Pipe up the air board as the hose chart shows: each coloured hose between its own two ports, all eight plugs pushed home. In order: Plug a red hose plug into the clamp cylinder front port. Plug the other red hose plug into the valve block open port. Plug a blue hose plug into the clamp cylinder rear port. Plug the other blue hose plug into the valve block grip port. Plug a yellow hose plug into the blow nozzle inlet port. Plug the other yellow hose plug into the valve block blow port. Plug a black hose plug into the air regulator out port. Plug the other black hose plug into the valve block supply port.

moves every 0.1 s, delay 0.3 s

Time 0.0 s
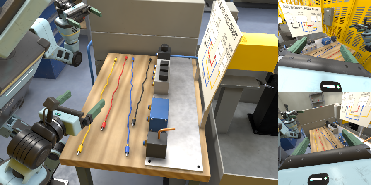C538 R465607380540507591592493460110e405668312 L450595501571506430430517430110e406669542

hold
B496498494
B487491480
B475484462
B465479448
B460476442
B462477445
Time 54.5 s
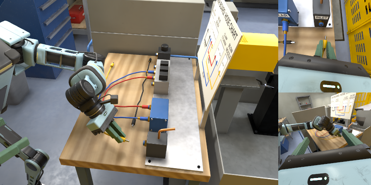C538 R425607347561507579580493440110e351668295 L493655378561577482472500404013e454632463

L511504500
L505501499
hold
hold
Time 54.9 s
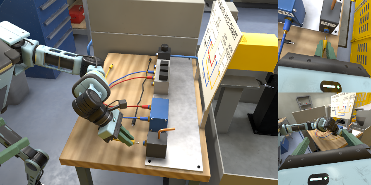C538 R425607347561507579580493440110e351668295 L500659378564576492488500401013e453633458

hold
hold
hold
hold
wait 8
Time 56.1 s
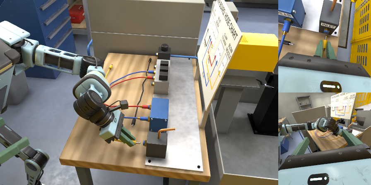C538 R425607347560507579580493440110e351668295 L500658378564576492488500401013e453633457

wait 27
L503499501500500501500
L506498501
L508498500
L508499499500500499500
L509500499
L511500499500500498500
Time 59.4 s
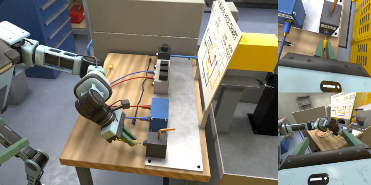C538 R425607347560507579580493440110e351668295 L502658379563577492488500401013e453632457

L515500499
L516500499499499497500
L514500499499499498500
L511500499
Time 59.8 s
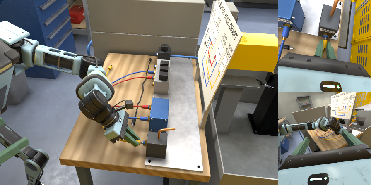C538 R425607347560507579580493440110e351668295 L505658378564576492488500401013e453632456

L510500499500500499500
L509500500500500499500
L504499500499500499500
L499499501499500499500
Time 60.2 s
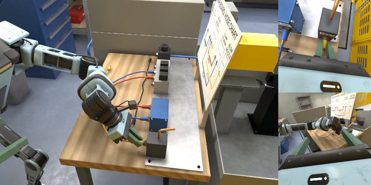C538 R425607348560507579580493440110e351668295 L507658378564577492488500401013e453631455

L498499501
hold
hold
L498499501500499500522
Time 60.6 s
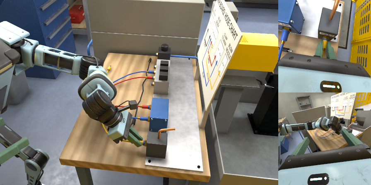C538 R425607347560507579580493440110e351668295 L507658378563577492488500401013e453631456

hold
hold
L500500500
L497495501
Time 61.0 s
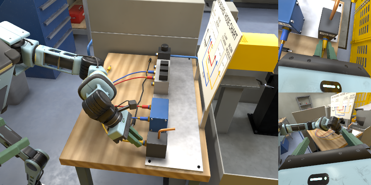C538 R425607347560507579580493440110e351668295 L506658378563577492488499401030e453632456

L490485505500499500500
L484478516500496500500
L482478532501491501500e505482523
L483485545501488502500e505477533
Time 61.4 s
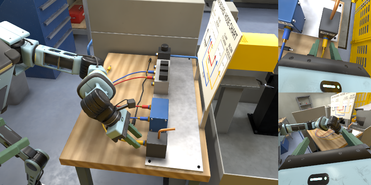C538 R425607347560507579580493440110e351668295 L505656378563577492489499401035e453631456

L486493552500487502500e502480539
L489499555500486502500e499482542
L490501555500486502500e497485540
L490502555501487502500e494487541
